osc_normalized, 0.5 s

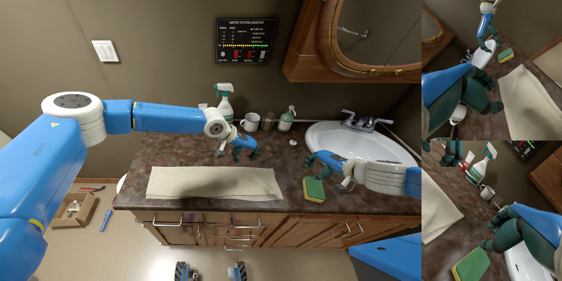R 468 -380 947, 17 3 -98, 97 16 17, 32, tips 15 23 125, 21 71 125, 4 70 126. L 512 -131 962, 1 -9 -100, -16 98 -9, 40, tips 15 -19 124, 21 -74 125, 4 -75 125. Base. Head 0 46. Camera 134 -3 1452, 70 0 -72, 0 -100 0

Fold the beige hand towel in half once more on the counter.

[0.000, 0.000, 0.000, 0.000, 0.000, 0.000, 0.32, 0.000, 0.000, 0.000, 0.000, 0.000, 0.000, 0.000, 0.000, 0.000, -0.052, -0.306, -0.194, 0.080, 0.005, -0.101, 0.17, 0.000, 0.000, 0.000, 0.000, 0.000, 0.000, 0.000, 0.000, 0.000, 0.000, 0.000, 0.000, 0.000, 0.000]
